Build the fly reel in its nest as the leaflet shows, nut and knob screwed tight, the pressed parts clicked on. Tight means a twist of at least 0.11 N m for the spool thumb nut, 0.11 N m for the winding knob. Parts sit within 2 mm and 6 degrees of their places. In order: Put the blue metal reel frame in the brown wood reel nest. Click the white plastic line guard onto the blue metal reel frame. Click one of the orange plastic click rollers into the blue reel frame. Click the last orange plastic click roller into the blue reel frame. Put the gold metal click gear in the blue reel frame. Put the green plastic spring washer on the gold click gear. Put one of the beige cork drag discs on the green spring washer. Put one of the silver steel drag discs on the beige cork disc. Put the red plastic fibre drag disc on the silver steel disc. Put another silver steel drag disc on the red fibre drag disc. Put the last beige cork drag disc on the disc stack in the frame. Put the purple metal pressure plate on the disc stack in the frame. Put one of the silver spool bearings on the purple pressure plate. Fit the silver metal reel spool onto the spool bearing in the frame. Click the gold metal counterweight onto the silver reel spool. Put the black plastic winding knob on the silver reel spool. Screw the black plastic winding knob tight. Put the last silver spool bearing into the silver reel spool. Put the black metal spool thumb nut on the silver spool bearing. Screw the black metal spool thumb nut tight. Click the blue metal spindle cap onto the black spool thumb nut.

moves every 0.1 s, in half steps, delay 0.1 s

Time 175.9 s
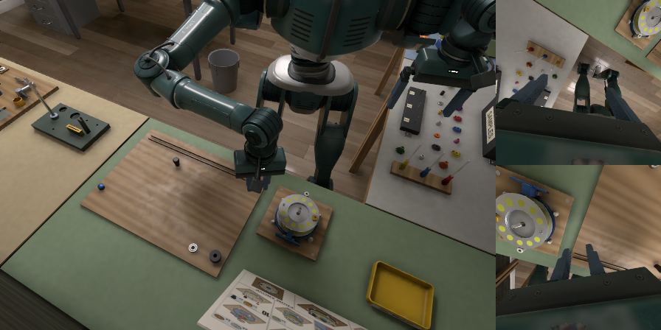C554 R503651344497600501403498476029e442598391 L598604360499600501402499520110e670568369

R387512558502412499500
R388510557501414502500
R388510557501418502500
R389512559501426502500
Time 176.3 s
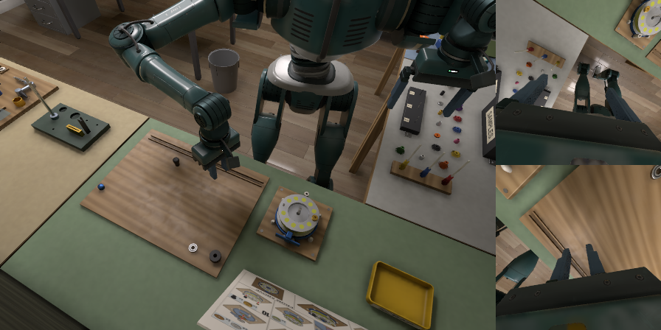C554 R476653357497600499437497422029e427592413 L598604360499600501402499520110e670568369

R395512556500434500500
R404514548500442500500
R421516540501454502500
R444518527501464502500
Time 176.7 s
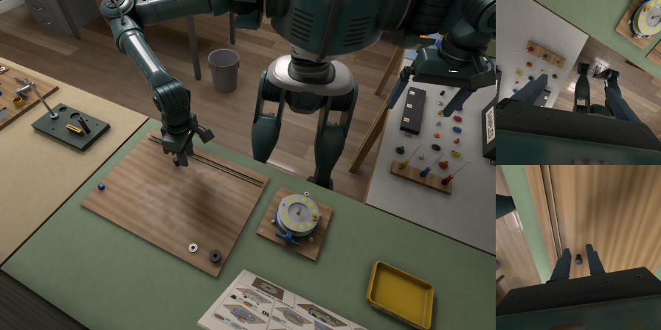C554 R453656367498600498479497402029e421586432 L598604360499600501402499520110e670568369

R468518515502472499500
R487512506
hold
hold
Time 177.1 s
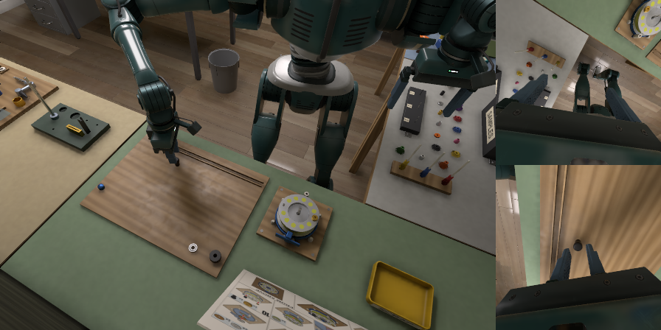C554 R447659369499600498495498400029e421585435 L598604360499600501402499520110e670568369

R500502500
R502516499
R503532500
R501534502
R501526502498498501500
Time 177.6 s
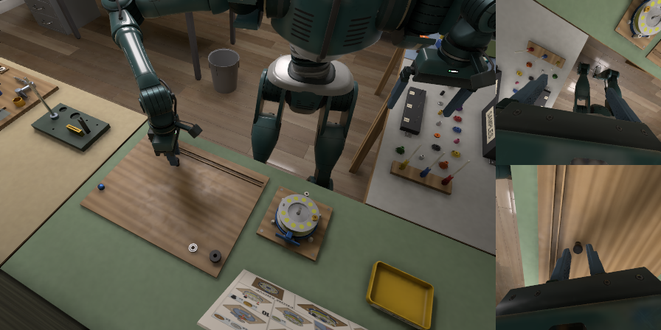C554 R447664369499600498495498400029e421587434 L598604360499600501402499520110e670568369

R500514500
R500506500
hold
hold
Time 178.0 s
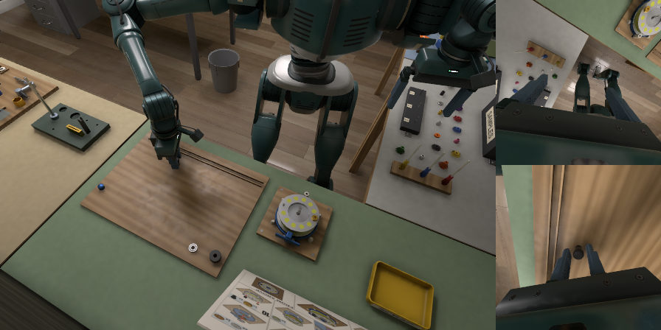C554 R447666369498600497495497400029e421587434 L598604360499600501402499520110e670568369

R500498500500500500479
hold
R500500500
hold
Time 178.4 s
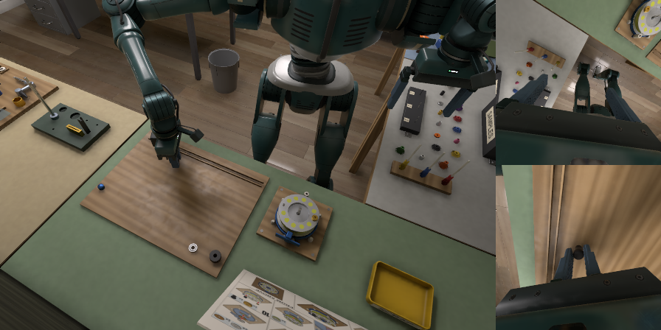C554 R447666369498600497495497400018e421587434 L598604360499600501402499520110e670568369

R502498499
R516480491500496500500
R535462480500488500500
R563462466501470502500
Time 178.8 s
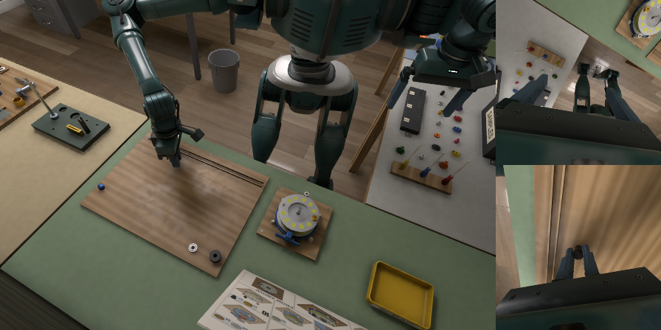C554 R449663368498600497498497400017e421587431 L598604360499600501402499520110e670568369

R589468453500452500500e517516422
R605474447500438500500e527518406
R609478445500424500500e537520399
R610482444500410500500e547518396
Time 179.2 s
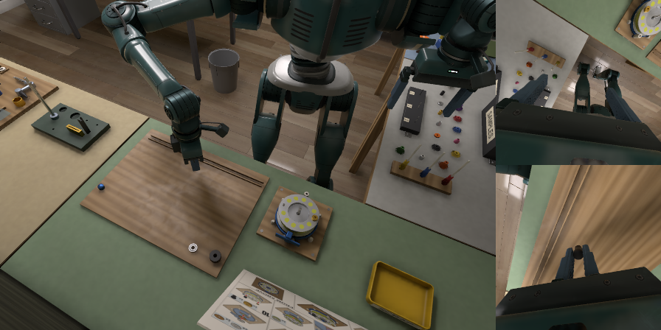C554 R469656356499600497537498407017e427591412 L598604360500600501402499520110e670568369

R609484445500400500500e556510396
R609484443500394500500
R611482441500390500500
R608484444499398498500
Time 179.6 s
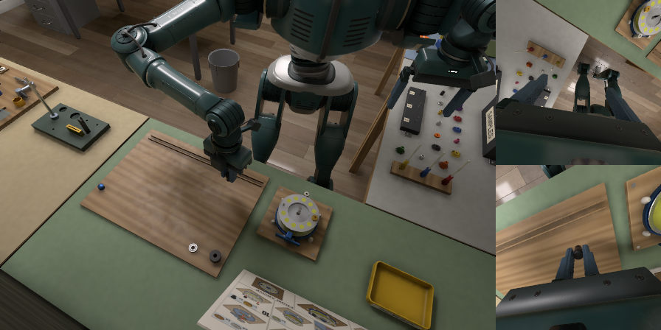C554 R494653342501600497591498458017e441593390 L598604360500600501402499520110e670568369

R606484445499406498500
R602488446500418500500
R591492453500432500500
R566502467499450498500
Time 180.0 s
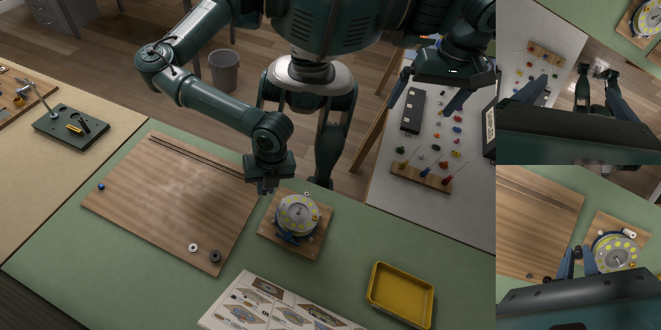C554 R519650329502600499597498524017e460591374 L598604360500600501402499520110e670568369

R541508480499464498500
R518508490499480498500
hold
hold
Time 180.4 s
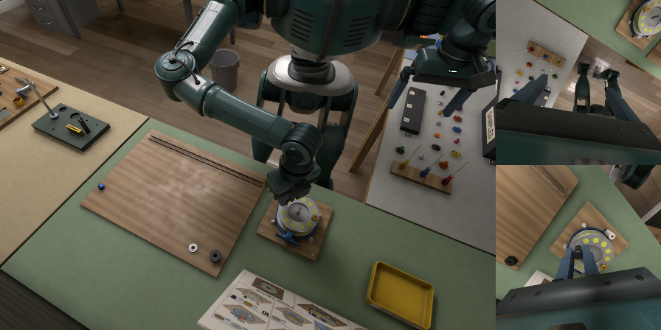C554 R527651325503600499589497545017e465592371 L598604360499600501402499520110e670568369

R498500501
hold
hold
R498502501
R496502501
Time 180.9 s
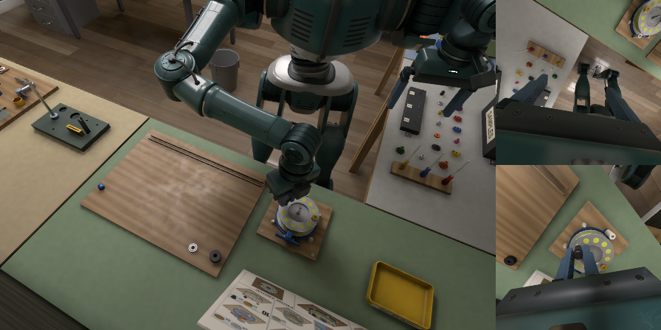C554 R527651325503600499589497545017e465592372 L598604360499600501402499520110e670568369

R496506501
R497508500
R500510500
R500510500
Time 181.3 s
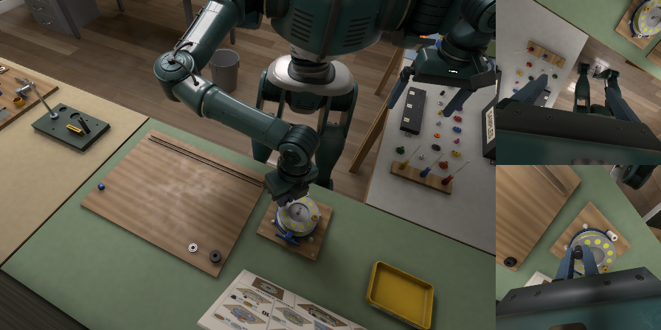C554 R527653325503600499589497545017e464592372 L598604360499600501402499520110e670568369

R500510500
R500510500
R500500500
hold
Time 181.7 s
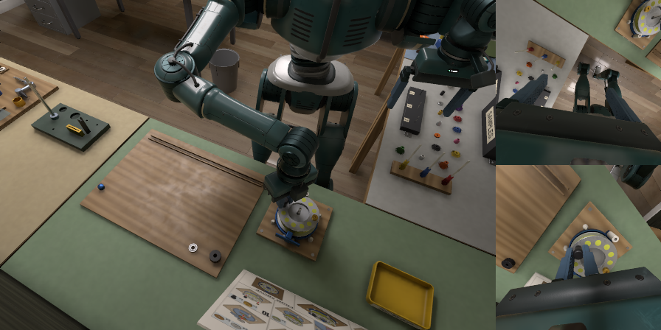C554 R527654325504600499589497545017e464593372 L598604360499600501402499520110e670568369

hold
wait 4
R500500500
R500502500500504500500
R500504500500526500500
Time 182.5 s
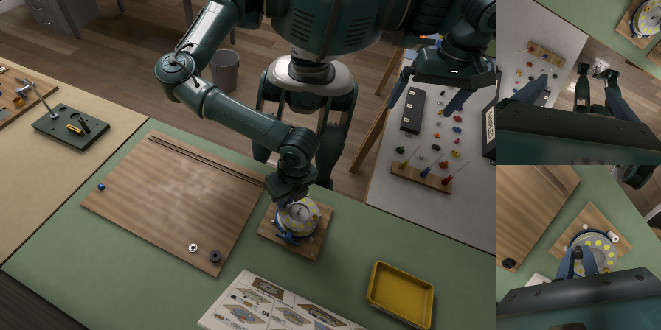C554 R527654325503600499590497544017e465593372 L598604360499600501402499520110e670568369

R500506500500554500500
R500506500500574500500
R499506498501586502500
R499504498501592502500
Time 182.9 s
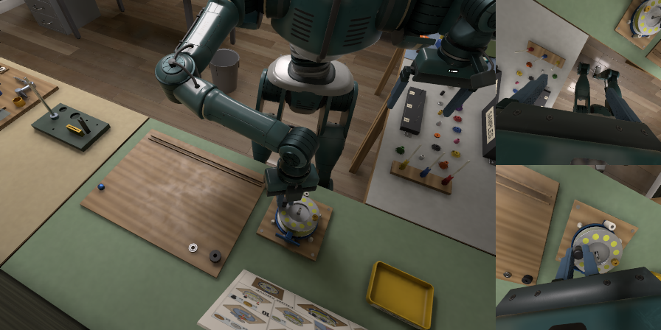C554 R525654326503600498600497495017e465594372 L598604360499600501402499520110e670568369

R500504500500594503500
R498504501498594501500
R498504501500594500500
R497504500501592502500
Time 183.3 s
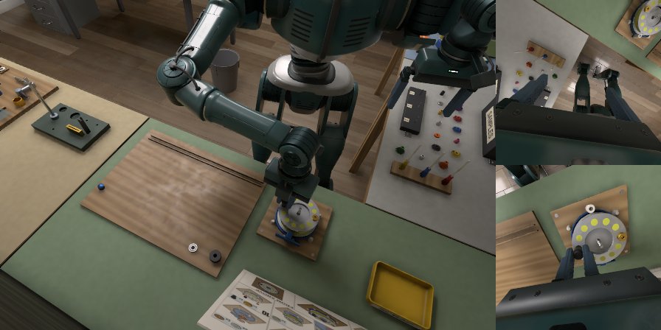C554 R523654327501600497574497432017e465596373 L598604360499600501402499520110e670568369

R498504501501592502500
R498504501500592500500
R498504501500592500500
R500504500501592502500
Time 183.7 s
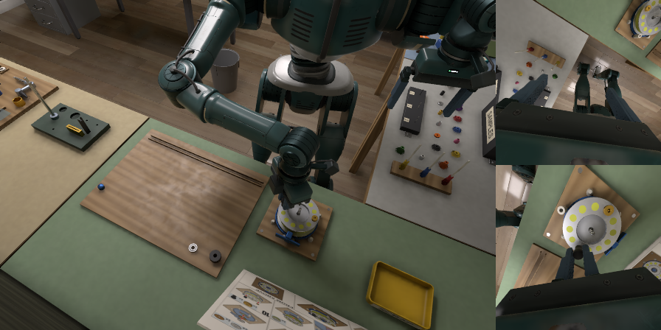C554 R523654330499600497514497401017e465599373 L598604360499600501402499520110e670568369

R500502500501592502500
R500504500500594500500
R500504500500592500500
R500504500500592500500
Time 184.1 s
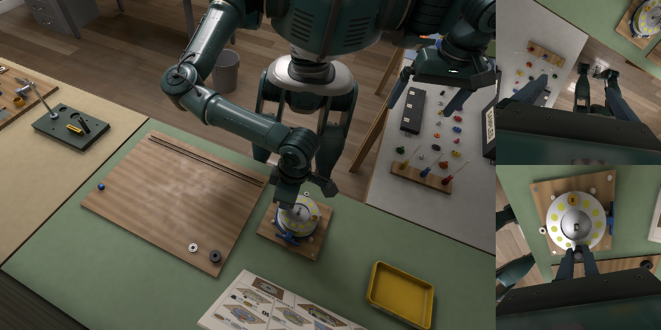C554 R524654332498600499447498415017e466602374 L598604360499600501402499520110e670568369

R499502498500590500500
R499504498500592500500
R499504498500592500500
R498504501500592503500
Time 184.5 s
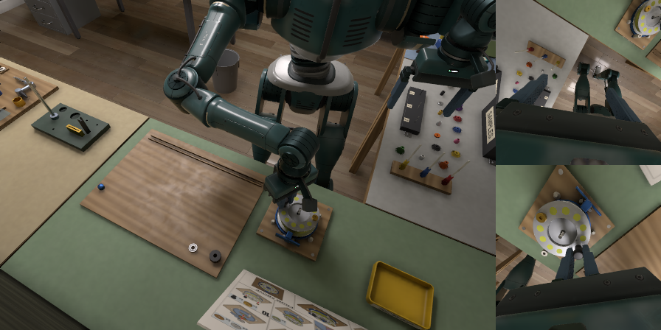C554 R526654332499600501405499468017e467605375 L598604360499600501402499520110e670568369

R497504500500592503500
R497504500501592502500
R497504500501592502500
R497504500501592502500
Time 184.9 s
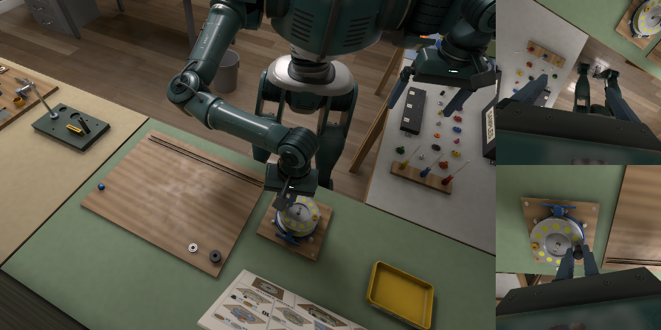C554 R529654332500600502407499536017e468608376 L598604360499600501402499520110e670568369

R498504501501590502500
R498504501501590502500
R498504501501590502500
R500504500501594502500
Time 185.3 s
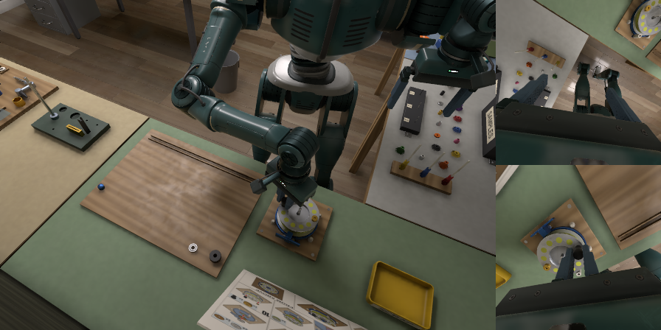C554 R530654330501600503450499587017e470612377 L598604360499600501402499520110e670568369

R500504500501592502500
R500504500501588502500
R500504500500580500500
R500502500500562500500
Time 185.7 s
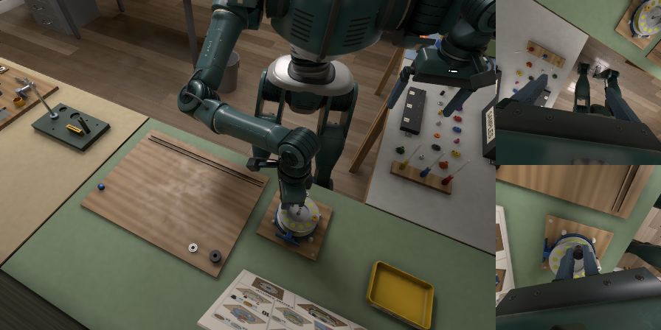C554 R529654327502600502513498599017e472616379 L598604360499600501402499520110e670568369

R500502500500534500500
hold
hold
R500502500500500500514
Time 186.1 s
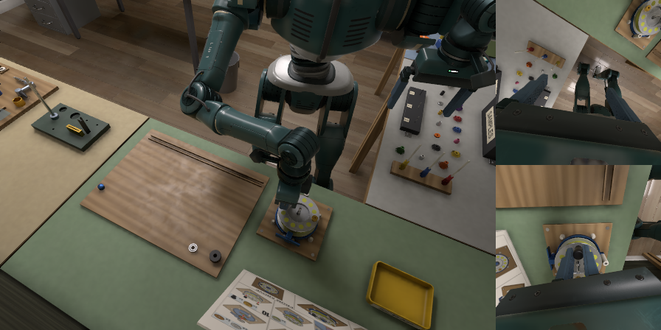C554 R529654327503600501528498596017e473617379 L598604360499600501402499520110e670568369

R500502500501500502509
hold
hold
hold
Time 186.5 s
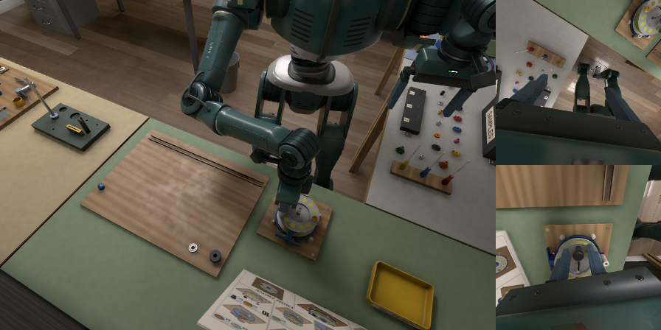C554 R529654327502600502528498596031e473617379 L598604360499600501402499520110e670568369

hold
R500500500499498498500
R500500500499480498500
R500498500500454500500
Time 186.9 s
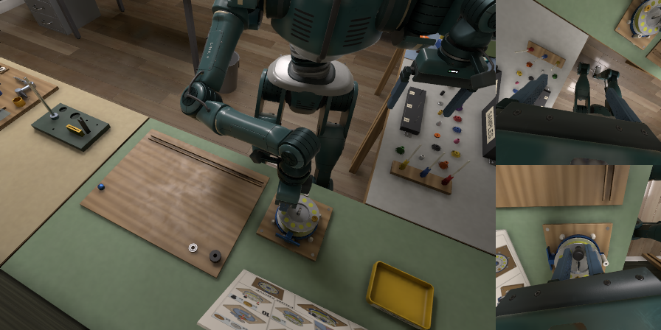C554 R529654327503600501522498598026e473617379 L598604360499600501402499520110e670568369

R500498500500428500500e483468486
R500500500500408500500
R497500500500396500500
R500500500500394500500
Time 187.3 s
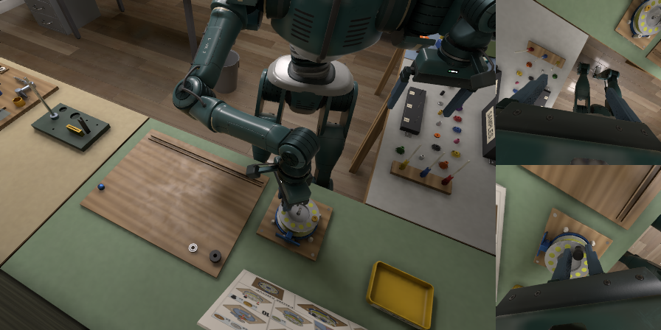C554 R530654329501600503458498591026e469610377 L598604360499600501402499520110e670569369

R500500500500394500500
R500500500500394500500
R500500500500392500500
R500498500500392500500
